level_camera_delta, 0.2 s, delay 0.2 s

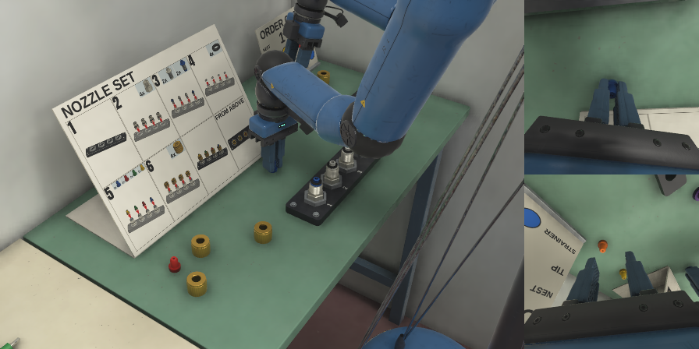R 79 706 1310, -22 97 -12, 48 0 -88, 40. L 28 792 1050, 0 100 0, -76 0 -65, 13. Base. Camera 812, 0 62 79, 100 -1 0

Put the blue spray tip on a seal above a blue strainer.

L534472509500511500495 B500500500
